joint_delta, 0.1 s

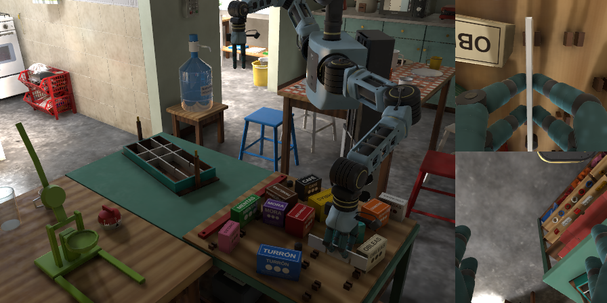R joints -14 128 31 118 -52 83 131, 385 -260 305, 0 0 -100, 0 100 0, 112, tips 19 -66 131, 19 66 131, -19 66 131, -19 -66 131. L joints 89 119 -106 76 -85 74 7, 158 713 69, 0 0 -100, 64 77 0, 0, tips 19 6 131, 19 -9 131, -19 -8 131, -19 6 130. Torso joints 729. Base. Camera 432 1554 779, 1 -89 -45, -100 0 -2

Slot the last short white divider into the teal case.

L477518571550489551555500t500479488i500532478m500531479r500472481 B500500500
